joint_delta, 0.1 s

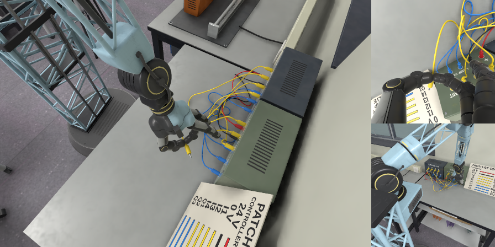R joints 37 61 18 103 -106 7 25, 738 -250 144, 35 -1 -94, 62 75 22, 0, tips 0 -11 159, 30 94 176, 0 8 161, -30 95 177. Torso joints 852. Camera 811 -469 712, -15 44 -89, 93 37 3

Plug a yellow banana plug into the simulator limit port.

R457495441481509423455500t500515489i500501500m500476483r500500500
